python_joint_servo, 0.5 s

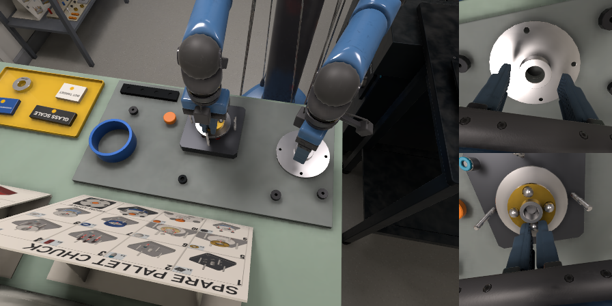R joints -12 14 87 0 -100 6, 511 -122 78, 0 0 -100, -10 99 0, 10. L joints -14 10 88 0 -98 -91, 486 117 56, 0 0 -100, 97 -26 0, 65. Torso joints 811. Base. Camera 853 40 659, -44 -14 -89, -29 96 -1
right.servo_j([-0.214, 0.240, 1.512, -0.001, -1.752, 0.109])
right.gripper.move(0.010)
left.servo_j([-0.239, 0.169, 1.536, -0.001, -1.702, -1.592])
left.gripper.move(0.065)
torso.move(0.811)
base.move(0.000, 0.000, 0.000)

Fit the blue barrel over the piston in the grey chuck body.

right.servo_j([-0.214, 0.240, 1.507, -0.001, -1.747, 0.109])
right.gripper.move(0.025)
